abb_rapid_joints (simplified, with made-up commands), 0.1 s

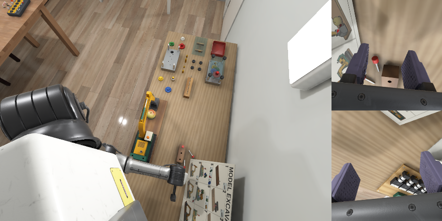R joints -58 2 0 142 0 -86 1, 60 -240 210, -1 -1 -100, 2 -100 1, 94. L joints -13 0 -41 93 -9 -75 79, 230 -14 57, 10 -8 -99, -60 79 -12, 53. Torso joints 614. Base. Head 61 69. Camera 187 48 937, 18 31 -93, 87 -49 0
T_ROB_R: MoveAbsJ [-57.5,1.9,-0.3,142.3,0.1,-85.6,0.9], v10, fine, tool0;
T_ROB_R: g_MoveTo 94.0;
T_ROB_L: MoveAbsJ [-13.4,-0.1,-40.8,92.5,-9.2,-75.4,78.6], v10, fine, tool0;
T_ROB_L: g_MoveTo 52.5;
Set_torso [613.6];
Set_base [0.0,0.0,0.0];
Set_head [60.6,68.8];

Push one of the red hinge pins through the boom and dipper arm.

T_ROB_R: MoveAbsJ [-57.6,1.9,-0.3,142.3,0.2,-85.6,0.9], v10, fine, tool0;
T_ROB_L: MoveAbsJ [-11.1,-2.2,-40.4,88.0,-8.9,-73.7,78.7], v200, fine, tool0;
Set_base [-0.1,-0.1,0.0];
Set_head [60.5,68.8];
